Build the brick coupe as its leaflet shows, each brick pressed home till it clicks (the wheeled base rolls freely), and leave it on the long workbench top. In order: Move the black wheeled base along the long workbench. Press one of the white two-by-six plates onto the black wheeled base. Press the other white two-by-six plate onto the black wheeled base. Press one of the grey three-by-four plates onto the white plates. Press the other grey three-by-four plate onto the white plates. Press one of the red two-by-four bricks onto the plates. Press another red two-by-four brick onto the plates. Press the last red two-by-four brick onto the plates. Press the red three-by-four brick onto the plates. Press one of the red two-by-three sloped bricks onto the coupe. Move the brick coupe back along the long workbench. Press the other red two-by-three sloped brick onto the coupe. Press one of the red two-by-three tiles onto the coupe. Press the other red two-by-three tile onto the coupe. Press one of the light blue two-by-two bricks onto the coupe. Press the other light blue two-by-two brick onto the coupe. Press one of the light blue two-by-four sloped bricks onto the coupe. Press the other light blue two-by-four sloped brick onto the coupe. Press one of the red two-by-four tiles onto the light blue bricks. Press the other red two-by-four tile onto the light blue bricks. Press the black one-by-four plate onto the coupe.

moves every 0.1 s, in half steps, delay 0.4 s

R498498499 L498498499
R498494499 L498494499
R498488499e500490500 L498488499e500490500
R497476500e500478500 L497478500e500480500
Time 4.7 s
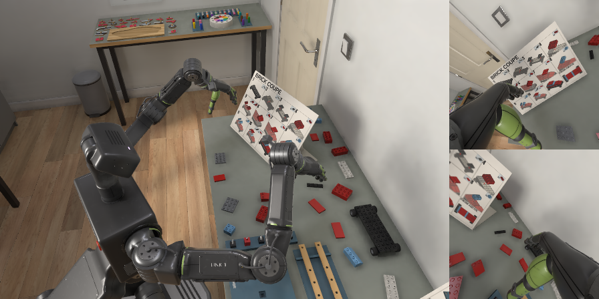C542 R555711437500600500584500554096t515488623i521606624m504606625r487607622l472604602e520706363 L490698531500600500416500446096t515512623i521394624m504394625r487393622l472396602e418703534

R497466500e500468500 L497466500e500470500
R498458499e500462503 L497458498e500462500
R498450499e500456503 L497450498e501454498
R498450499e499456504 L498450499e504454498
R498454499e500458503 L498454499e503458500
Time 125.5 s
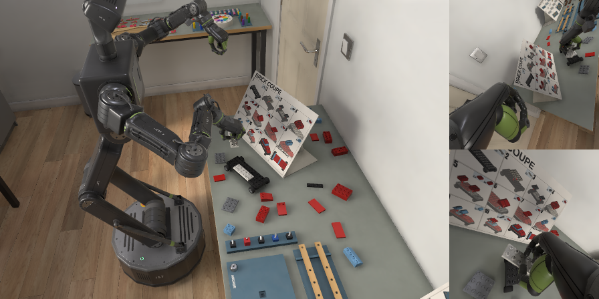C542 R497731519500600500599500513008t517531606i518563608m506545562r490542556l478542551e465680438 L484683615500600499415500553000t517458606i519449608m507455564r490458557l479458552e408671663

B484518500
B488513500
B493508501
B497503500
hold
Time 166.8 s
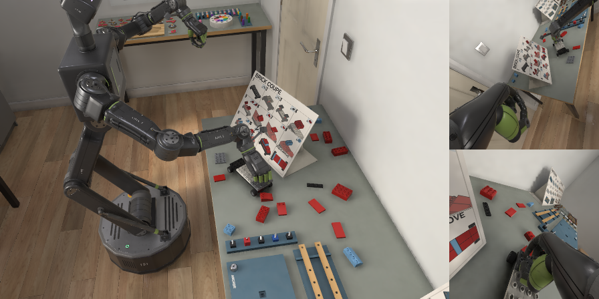C542 R528755480510599493555489417000t518536604i518558608m506543574r490540566l478539559e445692467 L462683632501600499415501553000t517458606i520449608m507455564r490458557l479458552e387671680

Rt500497501i499503502
R494510498t499497500i500497498
R495502496t500505498i502490493m500500498r500501498l501500498
R496492495t501513495i504484489m500500497r500500497
R496484495t502518493i504483488m500500497l501500497
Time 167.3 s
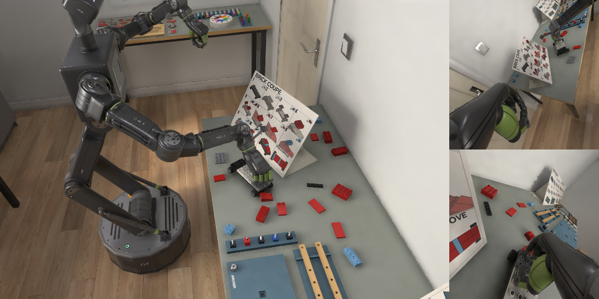C542 R528754480508599493555490417010t518528606i517563611m506543574r490540566l478539559e445691466 L463683632500600500415500553000t517458606i520449608m507455564r490458557l479458552e387671680

R497482498t501513495i501491495m500500497r500500497
R498488499t499496504i498511506m500500503r500500502l500500502
Ri498510505m500500502r500500502l500500502
Rm500500502
Rm500500502r500500502l500500502
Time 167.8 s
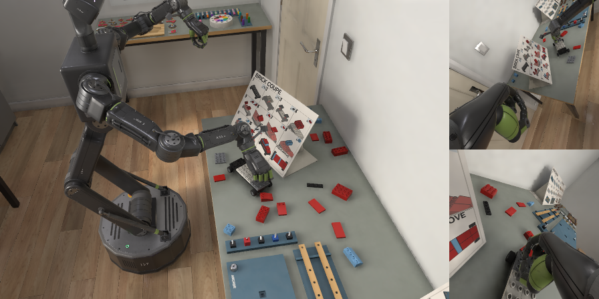C542 R528753480507599493555490417000t519537602i521550602m506543571r490540563l479539557e445691465 L463683632500600500415500553000t517458606i520449608m507455564r490458557l479458552e387671680

Rt500499501
hold
hold
hold
Rt500504499i500497499m500500499r500501499l501500499
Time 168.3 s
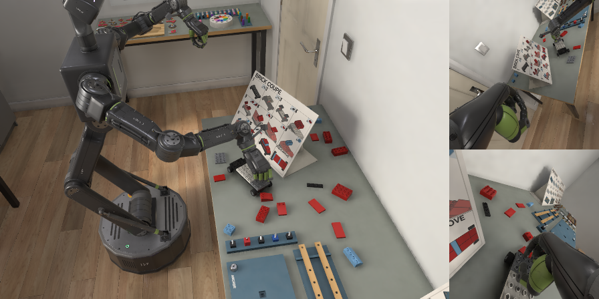C542 R528752480507599493555490417003t517534606i518560607m506543574r490540566l478539559e445690465 L463683632500600500415500553000t517458606i520449608m507455564r490458557l479458552e386670681

Rt500501500i499500500m500501500r500501500
Rt501505498i501496498m500500499r500500499
Rt501508496i502492496m500500497r500500497l500500497
R492500497503500500500t501510494i502490495
R490502493504500501500t499495502i499503502m500500502r500500501l500500501
R490502493503500502500t499494503m500500502l500500502
R490502493503500502500i499505503m500500502
R490502493503500502500m500500501r500500501l500500501
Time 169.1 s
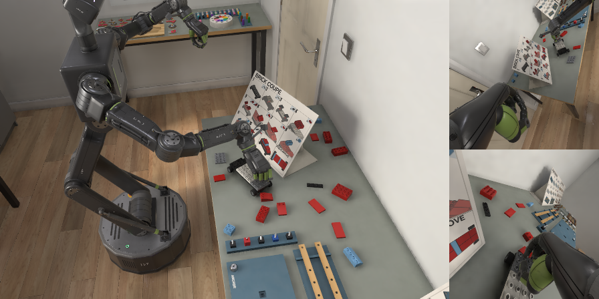C542 R528752480507599493555490417000t518539604i519556605m506543573r490540565l479539558e445690465 L463683632500600500415500553000t517458606i520449608m507455564r490458557l479458552e386670681

R490502493503500502500
R490502493505500504500
R490504493
R494506495
R497508498
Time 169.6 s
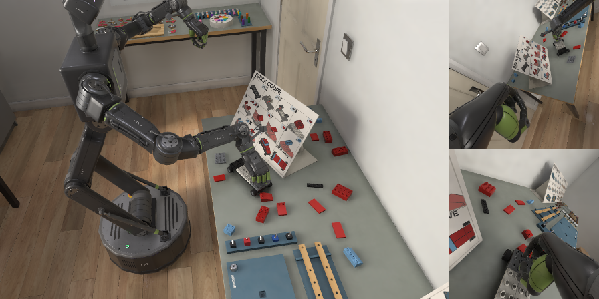C542 R526753478505600496555494417000t517536606i519558608m506543574r490540566l478539559e443690462 L463683632500600500415500553000t517458606i520449608m507455564r490458557l479458552e386670681

R498508499
R497512500
R497516500
R496518499t501498503
R496522499t501497504
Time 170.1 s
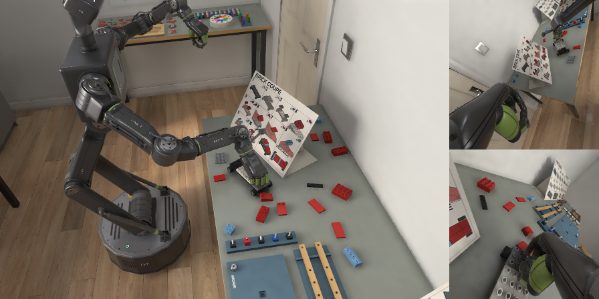C542 R524755477504600498556496417000t517536605i519558608m506543574r490540566l478539559e442691461 L463683632500600500415500553000t517458606i520449608m507455564r490458557l479458552e386670681

R496526499t501496505i500499500
R496532499t501495505i500499500
R496536499t501498503i500497499m500500499r500500499
R494540501t501501502i501494498m500500497r500500497l501500498
R494544501t502505500i502491496
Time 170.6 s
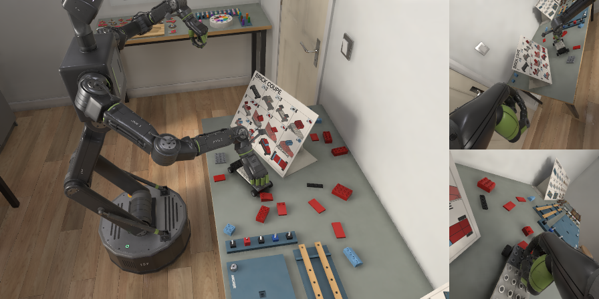C542 R524756477505600498555496417000t517539603i518560608m506543574r490540566l478539559e443692462 L462683632500600499415501553000t517458606i520449608m507455564r490458557l479458552e387671680

R494548501502500504500t502507499i502489495m500500497r500500497l501501497
R493552502i501492497m500500497r500500497
R493556502t500503500i501494498m500500497r500500497l501500498
R504504498502500501500t499500502i500498501m500500497r500500497l500500498
Rm500500497l500500498
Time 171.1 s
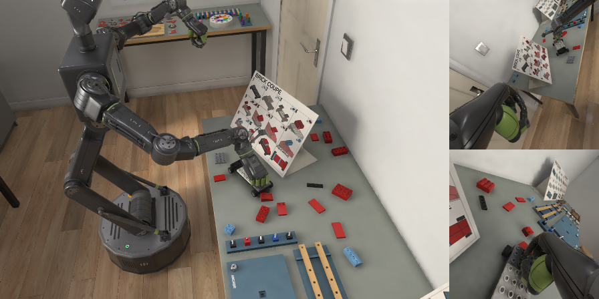C542 R525756477506600498555495417000t517540602i519558606m506543572r490540564l479539558e443692462 L462683632501600499415501553000t517458606i520449608m507455564r490458557l479458552e387671680

Rt500502501i501497500m500500497r500501497l500500498
Rm500500497l500501498
Rl500501498
R498508506i500496499m500501498r499501499
Ri500497500l500501499
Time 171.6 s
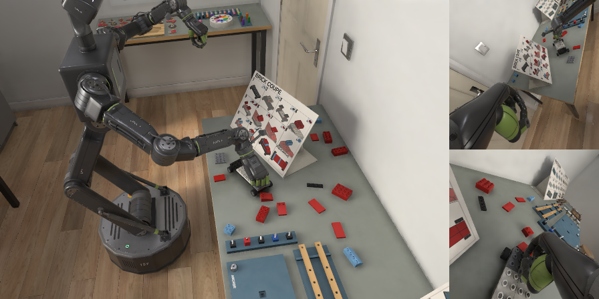C542 R526756476506600498554495416000t518542602i519554605m507543567r490540560l479540554e442692462 L463683632500600500415500553000t517458606i520449608m507455564r490458557l479458552e387671680

Rt500500502i500499501m500501499r500501499
R498492503500496503500t499496502i499503501m500500501r500500501l500500501
R498472506500490503500t499488504i498511502m500499506r500498503l500500503
R488454513499482502500t499481503i498518501m500499509r500499507l500499505
R473448525500474500500t499483502i498516501m500500509r500499505l500499503
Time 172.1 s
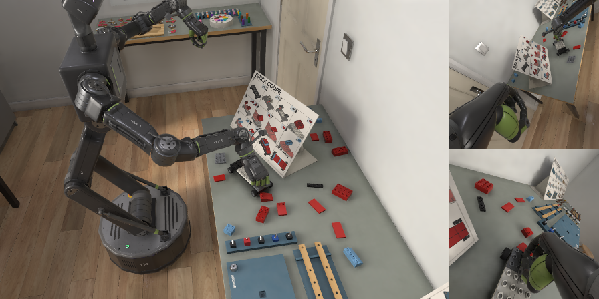C542 R526756476506600499554495416000t518542603i519554605m507544563r490541557l478541552e442692462 L463683632500600500415500553000t517458606i520449608m507455564r490458557l479458552e387671680

R459456537502468501500t499488501l500499502
R452470547500466503500t499495499r500500502l500500502
R450486553500466503500t500498499r500500502e487488475
R449496557500466503500r500500502e487494480
R449502557500466503500r500500502l501500501e488502486
